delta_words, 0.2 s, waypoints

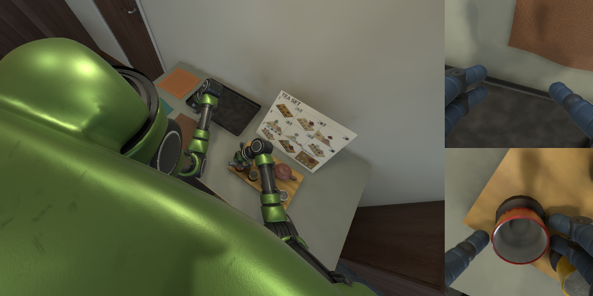R 101 826 270, 0 100 0, 100 0 10, 57, tips 0 -38 145, 12 37 147, -12 36 147. L -112 741 556, 0 100 0, -91 0 42, 60, tips 0 38 145, 12 -38 146, -12 -38 147. Base. Head 37 65. Camera 892, 0 91 42, 100 0 0

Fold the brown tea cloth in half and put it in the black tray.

R right 1 open 8t500494500i500506500m500506500 L away 1t500500500i500500500m500500500 B500500500
